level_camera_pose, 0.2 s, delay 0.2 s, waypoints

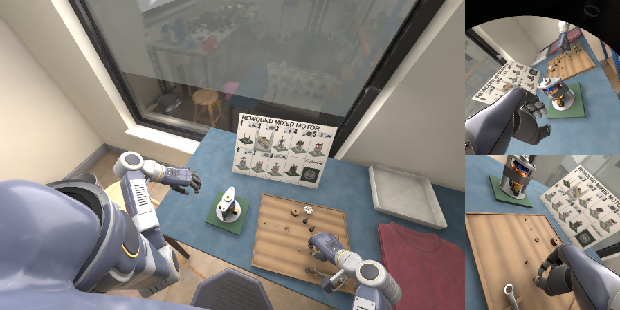R 294 719 136, 0 100 0, -32 0 95, 0, tips 15 36 125, 16 57 126, 7 43 68, -10 40 60, -21 39 54. L -159 610 320, 20 98 3, -97 21 -13, 19, tips 15 -30 125, 21 -64 125, 4 -65 126, -12 -65 122, -28 -67 109. Base. Camera 764, 0 77 63, 100 0 0
R573680284500600500468500595000t500500500i500500500m500500500r500500500l500500500 L460653330520598503403521487019t500500500i500500500m500500500r500500500l500500500 B500500500

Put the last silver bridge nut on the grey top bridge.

R560671289500600500450500586000t501508498i501493497m500500497r500500499l500500499 L460653330520598504403520486019m500500501r500499500
